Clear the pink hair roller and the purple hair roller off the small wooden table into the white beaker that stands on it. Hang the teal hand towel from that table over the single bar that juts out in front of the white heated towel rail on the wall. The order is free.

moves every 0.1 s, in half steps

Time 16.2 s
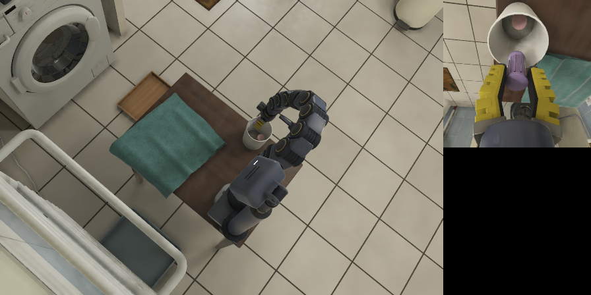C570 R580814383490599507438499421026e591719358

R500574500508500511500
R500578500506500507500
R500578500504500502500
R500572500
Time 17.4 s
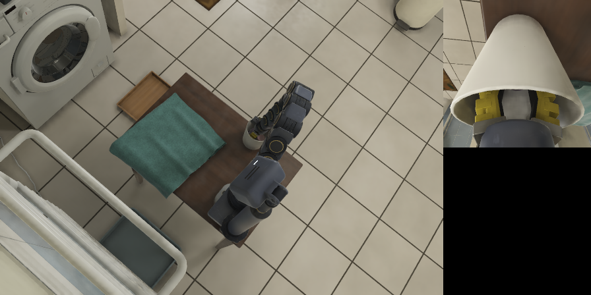C570 R579841383486598511438500421026e590743378

R500500500500500500510
R500500500
hold
hold
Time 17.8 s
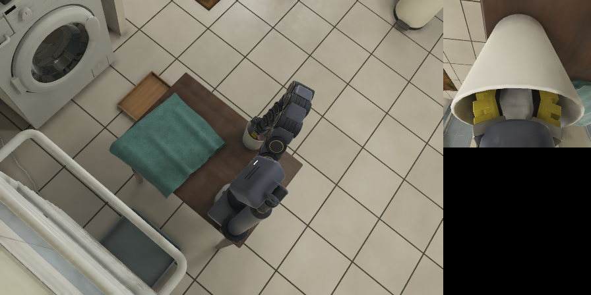C570 R579841383486598511438500421032e590742378

hold
R501480498
R504458497
R505432498
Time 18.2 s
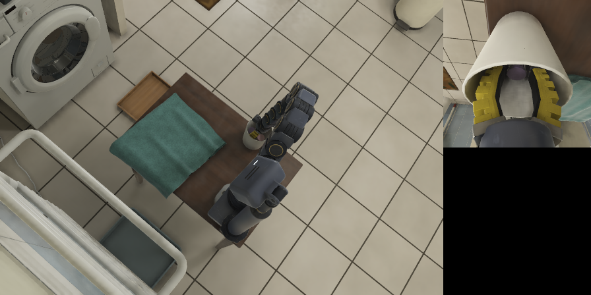C570 R580834383486598511438500421032e591738374

R504414497
R500404500498502499500
R488412501
R453452506496502498500
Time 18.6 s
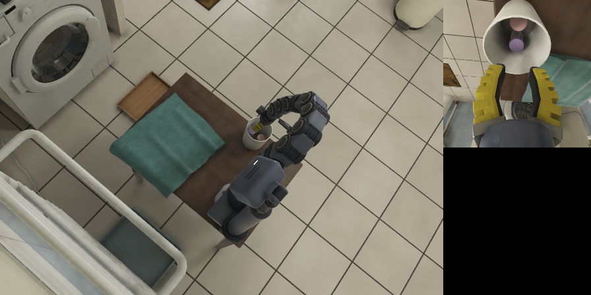C570 R578815383487599511437500422032e593723359

R416490513495504496500
R402506515495504496500
R400508514495504496509
R399508516497504496500
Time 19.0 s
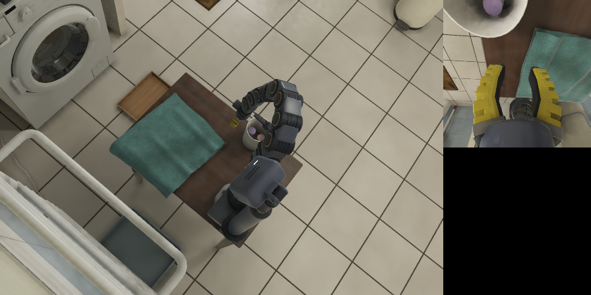C570 R556817386491599507435500424040e572721367

R401508517497504496524
R402512515497504496500
R402516511495504496513
R406524511495504496500
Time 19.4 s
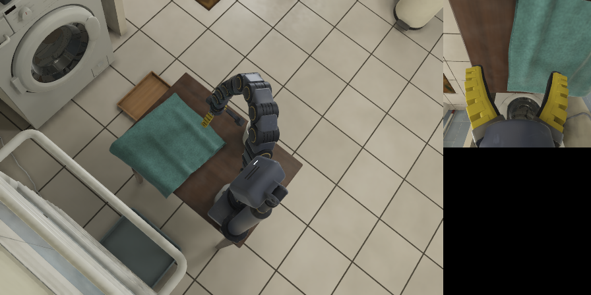C570 R535819389495600505433500426071e550723373

R414538512497504496500
R427556509497504496500
R439564511496502498500
R457556506496502498500
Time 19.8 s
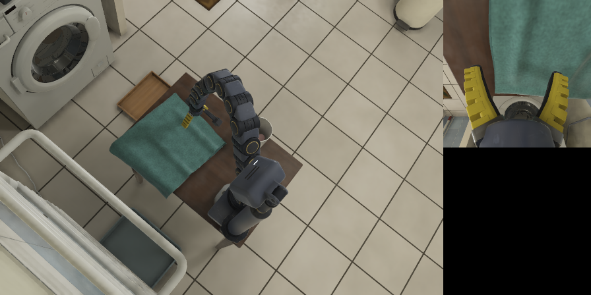C570 R519832392498600501431499427071e531734379

R474540503
R488520501
hold
hold
hold
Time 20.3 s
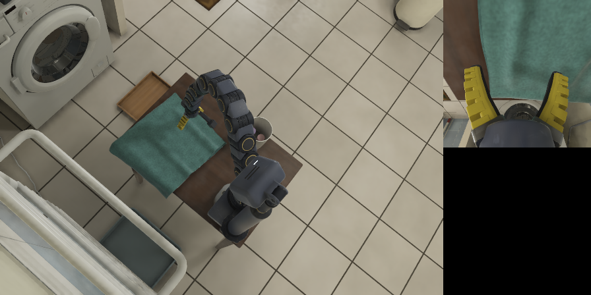C570 R517836392498600501431500428071e527739381

R502516501
R504532502
R503546504
R500556504
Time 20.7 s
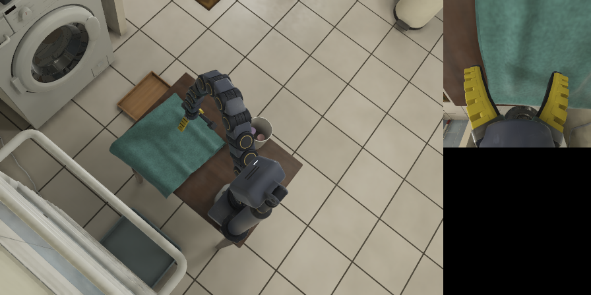C570 R517842392498600501431500428071e525744383

R502556501
R503546499
R500538500
R500528500500500500483
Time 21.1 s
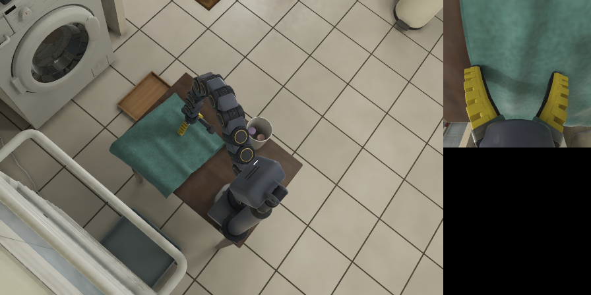C570 R518853393498600501431500428071e523754387

hold
R500500500500502500490
R501502498500502500490
R501500498500500500490
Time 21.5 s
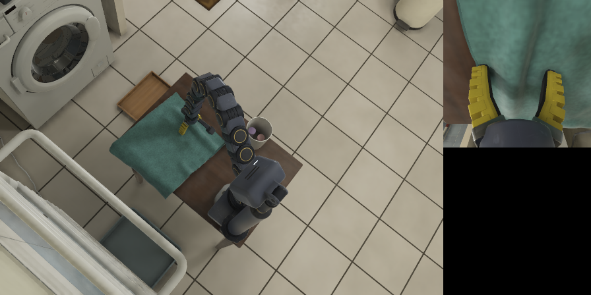C570 R517853393498600502430500428061e523755387

R501498498500500500490
R501502498498500499490
R503502499498500499490
R501502498500500500490
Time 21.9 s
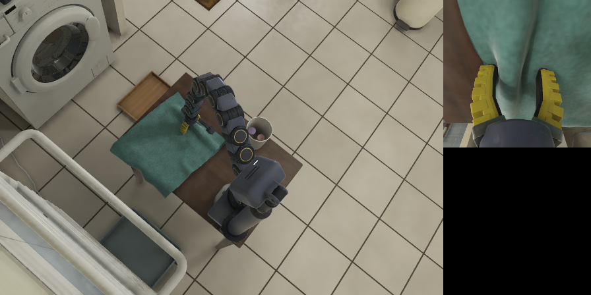C570 R518853393498600501431500428046e523754387

R500504500500500500490
R500502500500500500490
R500502500500500500490
R501504498500500500490
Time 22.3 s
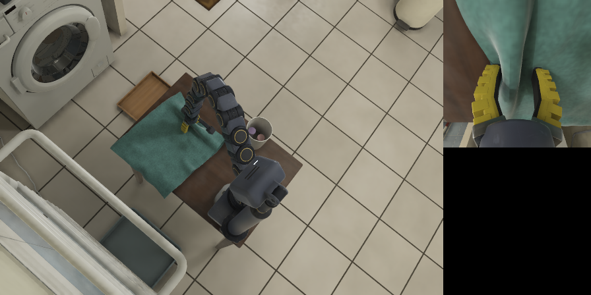C570 R517853393498600502431500428038e523754387

R501504498500500500490
R503504499498500499490
hold
hold
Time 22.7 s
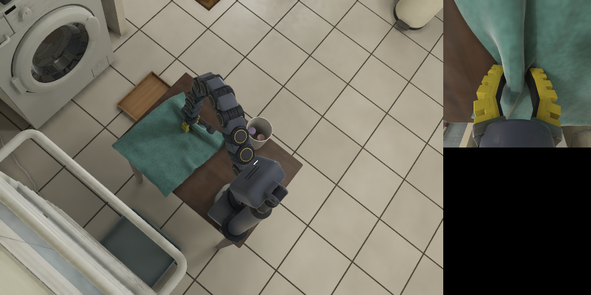C570 R518853393498600501431500428024e523754387

hold
R500504500500500500490
R500504500500500500490
R501504498500500500491
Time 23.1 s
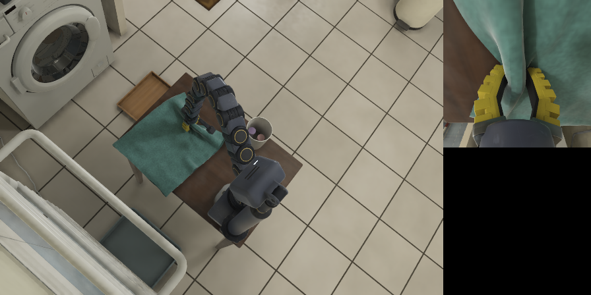C570 R518853393498600501431500428018e523754387

hold
hold
hold
hold
